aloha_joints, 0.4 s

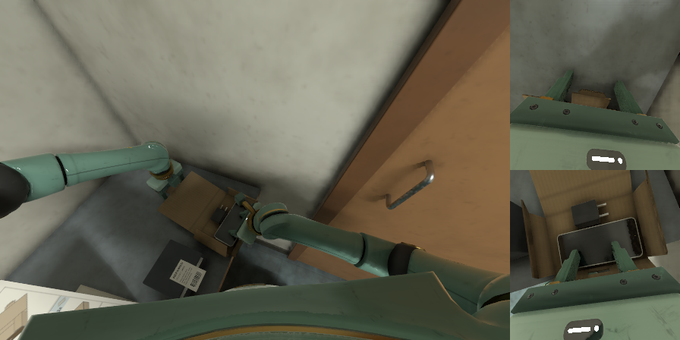R joints 22 21 -66 106 38 -69 -149, 343 31 826, 32 48 -82, 83 -55 0, 59. L joints 74 35 -107 74 95 -70 -58, 498 266 820, 3 6 -100, 84 -55 -1, 76. Torso joints 406. Base. Head -5 54. Camera 117 -7 1433, 59 -5 -81, -9 -100 0
[1.284, 0.619, -1.863, 1.292, 1.652, -1.219, -1.007, 0.69, 0.392, 0.373, -1.151, 1.850, 0.655, -1.209, -2.599, 0.54, 0.406, 0.000, 0.000, 0.000, -0.091, 0.940]

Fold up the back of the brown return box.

[1.364, 0.651, -1.904, 1.426, 1.666, -1.263, -0.901, 0.69, 0.394, 0.371, -1.154, 1.840, 0.660, -1.206, -2.604, 0.54, 0.404, 0.000, 0.000, 0.000, -0.090, 0.940]
